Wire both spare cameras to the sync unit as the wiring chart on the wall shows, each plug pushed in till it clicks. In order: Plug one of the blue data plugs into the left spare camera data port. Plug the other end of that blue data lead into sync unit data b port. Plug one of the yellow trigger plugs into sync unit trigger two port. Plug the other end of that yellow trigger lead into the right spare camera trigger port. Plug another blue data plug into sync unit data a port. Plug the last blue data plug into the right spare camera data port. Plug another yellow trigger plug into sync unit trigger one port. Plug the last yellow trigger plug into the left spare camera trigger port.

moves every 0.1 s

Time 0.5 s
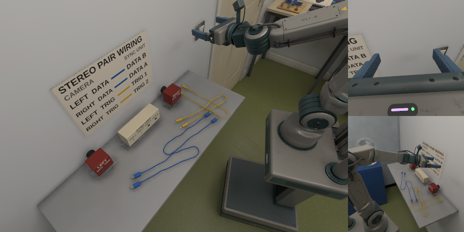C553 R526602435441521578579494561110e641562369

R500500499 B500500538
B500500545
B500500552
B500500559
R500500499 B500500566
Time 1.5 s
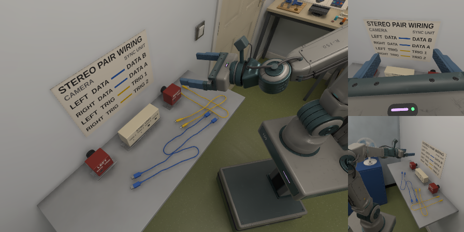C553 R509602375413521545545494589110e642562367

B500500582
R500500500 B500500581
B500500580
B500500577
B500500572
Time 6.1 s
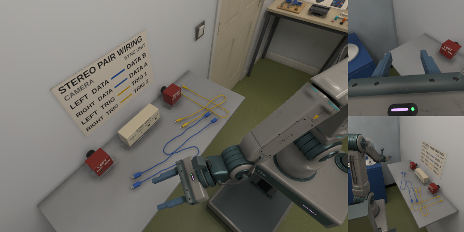C553 R483644294409535477473494596059e597564333

R496509505500499499490e486502515
R496510506500499499500e484504519
R496512509500499499500e482505524
R495512510500498499500e481506526
R495512510500498499500e481507527
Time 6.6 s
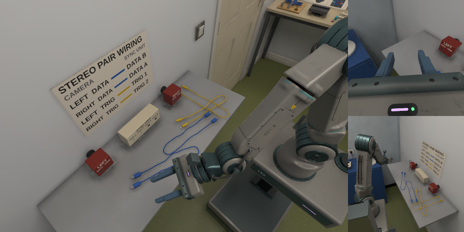C553 R481650298411537475471495596049e588566344

R496513509500498499500e481508527
R496513509500499499500e481510526
R494520514501498498490e475516538
R491531523501496496500e465531562
R488538532500495495490e462546579
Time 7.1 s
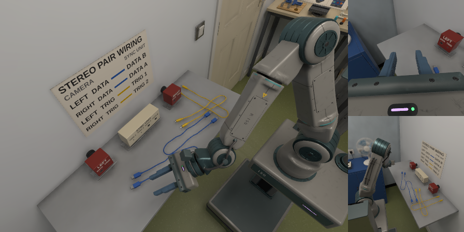C553 R479658304413540472468494594039e575575366

R488540535500495495500e469556580
R489541533501495495500e479559570
R489541533501494495500e488556558
R488539531501494495500e493547544
R488536526501494495500e495538530
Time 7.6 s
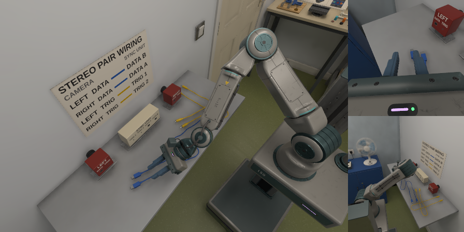C553 R473680322420549465458497591029e566604401

R488530518501494495500e495529519
R490521511501496496500e495520510
R493512506500498497500e496511505
Re498504501
R500501500
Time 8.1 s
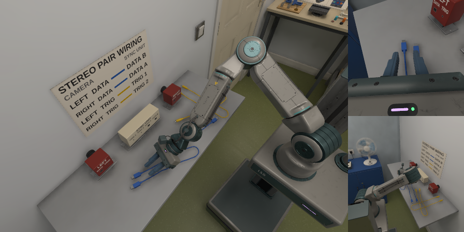C553 R468693330427555459451500587029e564614407

hold
hold
R493504495e493507498
R486508490500499500500e486515497
R482512487e482522497
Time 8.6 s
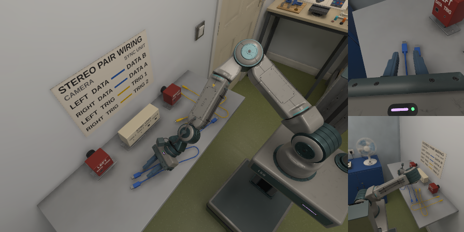C553 R465694328427555459451500587029e561617406

R481514486e480528497
R482517485500499500500e480533498
R483519486e482534498
R487518491e487528498
R492514494e491519497
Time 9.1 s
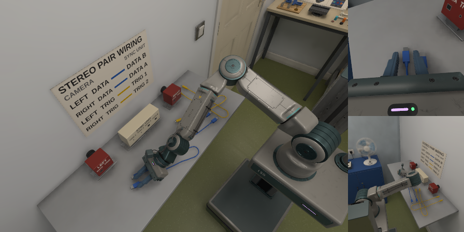C553 R456704321428555458450500586029e551633405

R496510497e495512499
R498506498e497506499
R500503500e499504500
Re500501500
R500500500
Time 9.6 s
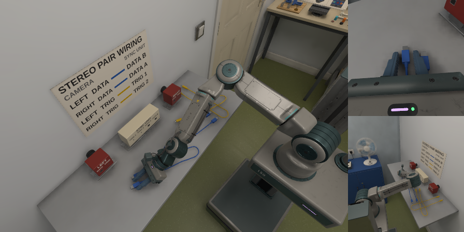C553 R454707320428555458450500586029e549637404

R500500500500500500471
R500500500
hold
hold
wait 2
R498491500500503500500
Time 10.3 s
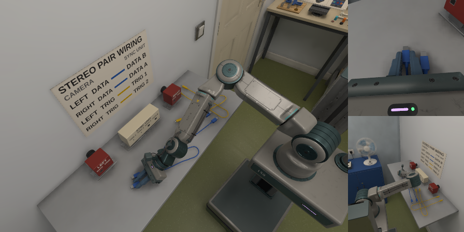C553 R454707320428555458450500587015e549637404

R496482500500507500500
R492479499501512500500e496489491
R487480499501516500500
R483485499500518500500
R482489500500519500500
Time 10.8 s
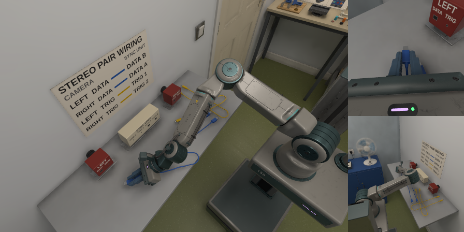C553 R450698320421555473468500595015e546632398

R482493500500519500500
R482495500500518500500e483504477
R482497501500518500500e483506476
R483498502500518500500e484505474
R484499502500519500500e484506472
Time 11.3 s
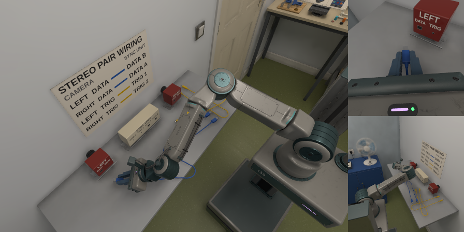C553 R440695321417555502502500600015e537633386

R484499502500519500500
R485500502500518500500
R486501503500518500500
R488502503500518500500e487512470
R489502503501518500500
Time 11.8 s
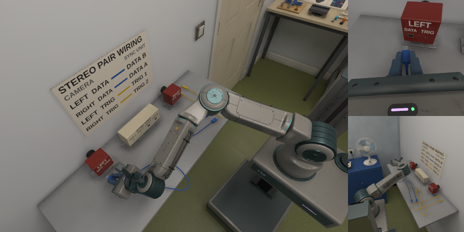C553 R431695323423555533540501592015e528637370

R491502504501516500500
R494501503500513500500
R496501503500510500500
R497500502500507500500
R498500501500505500500
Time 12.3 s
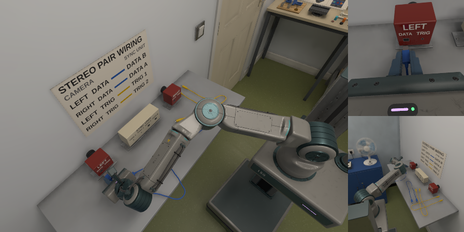C553 R428696325433555549559500581015e525641358

hold
R500500500500501500500
hold
R500500500
hold
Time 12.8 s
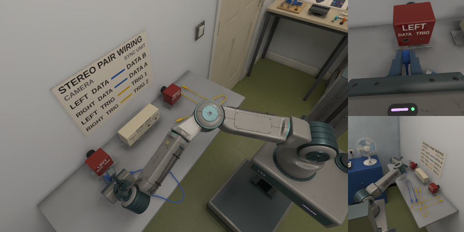C553 R427696325434555551562500579015e524641357

hold
hold
hold
hold
R494500505500500501500e499505501
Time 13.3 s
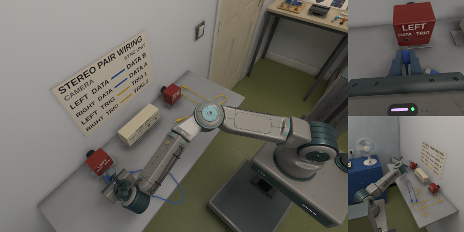C553 R427696325434555551561500579015e524641357

R489499509500501501500e499506500
R490499508
R494499504
R496500503
R494500505
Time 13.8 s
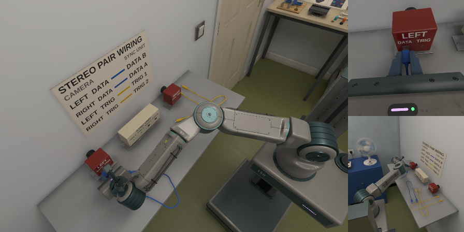C553 R424696328434555552562500578015e524643357

R492500506
R490500507
R490500507
R488500508
R489500508
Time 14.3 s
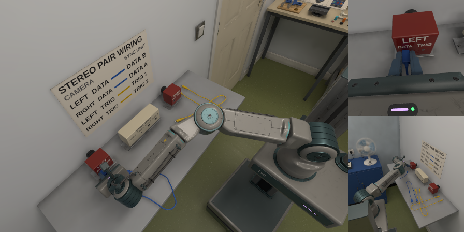C553 R422696330435556552562500578015e524643356

hold
R494500505
R497500503
R499500501e500502503
R501500500
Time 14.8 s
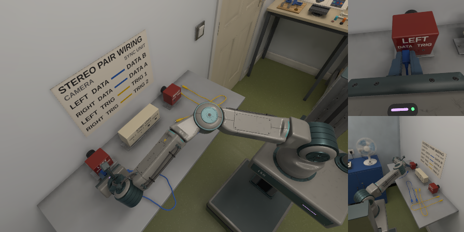C553 R421696330435555551562500578015e524643357

R501499500
R501499500
hold
R501499500
R501499499501500500511
hold
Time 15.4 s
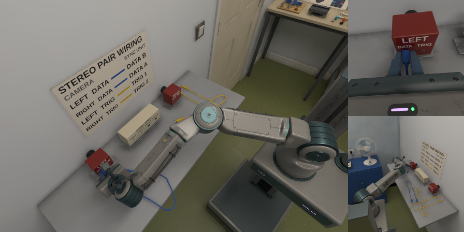C553 R422696330434555552562500578017e524643357

hold
hold
R500498500
R503488499500496500500
R507477499500492500500
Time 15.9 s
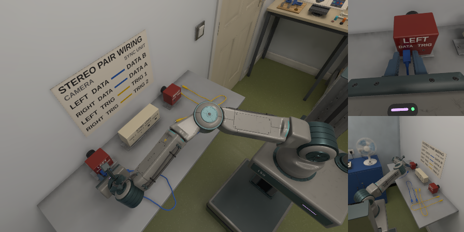C553 R422695329434555551561500579026e524641358

R515470501499488500500e512475533
R521471502499484499500e517473542
R526480506500482499500e521476547
R529491508500482500500e523482547
R530502509500483500500e524488545
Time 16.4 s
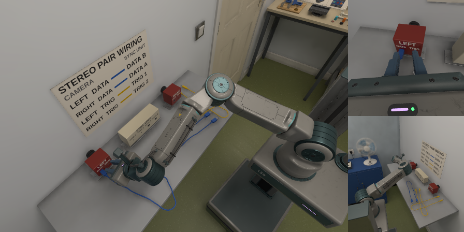C553 R432682330423555532538500593026e535628379

R531509511500483499500e525493543
R530515512500482499500e526499543
R528520512500482499500e525505540
R524524510500482499500e523509536
R519524508500482499500e521511531
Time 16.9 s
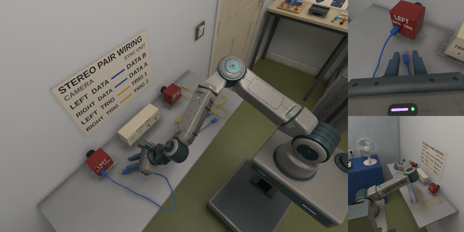C553 R450690336417556502502499600026e549628400

R512521506500484499500
R507517504500487500500
R502512501500490500500
R500507500500493499500
R499503500
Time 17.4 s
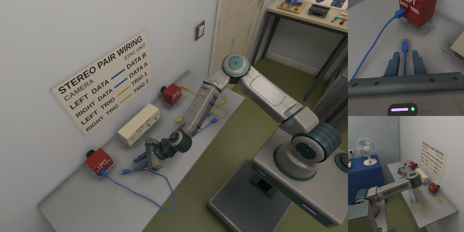C553 R453698338419557484480499598026e555632408

hold
R500500500
hold
R499501499
R492503497500501500500
R484505496499502500500
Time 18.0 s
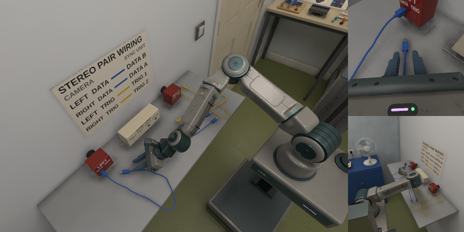C553 R452699337419557484480499598026e553632407

R479509494500503500500
R477511493500503500500e483515486
R482512494
R489512498500501500500
R495509499
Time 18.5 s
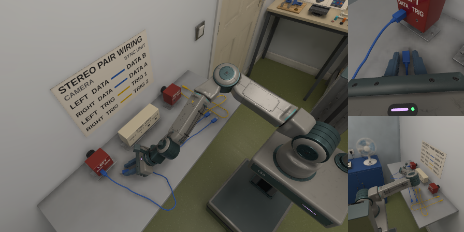C553 R442705335419557487484500599026e546639401

R498506499
R499503500
hold
hold
R500499499500501500474
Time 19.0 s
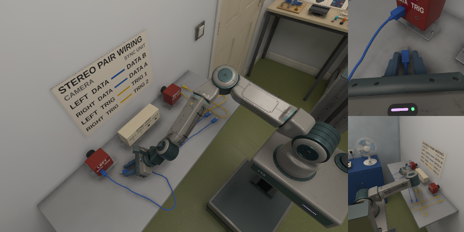C553 R441707335419557487484500599025e545640401

hold
hold
hold
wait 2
R501495502500503500500
R503490504500508500500
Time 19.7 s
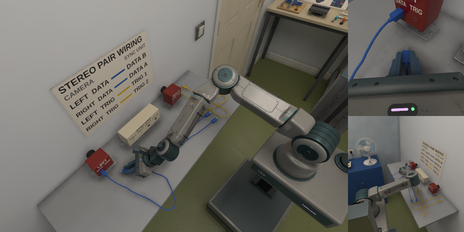C553 R441706335419557489486500599015e545640400

R509485511500513500500e502493500
R515482519500517500500e506490504
R522482530500519500500e510488508
R528485537500519500500e515484512
R531489542500517499500e520484516
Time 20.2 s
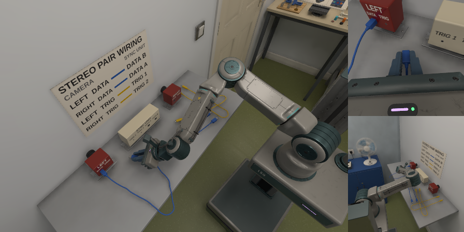C553 R453696349419557516520500598015e550634404

R532492545500516499500e523488519
R532495547500515500500e525490520
R532497547500515500500e526491520
R532498548501514499500e527491519
R530499547501513499500e527493518
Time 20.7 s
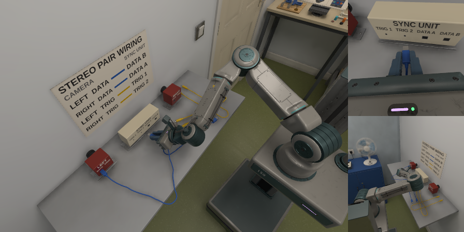C553 R469694371426557535543500590015e564628414

R525501543500512500500e524495515
R519502537500511500500e519497511
R512502529500509499500e513499507
R506502521500507499500e507500504
R502502514500505500500
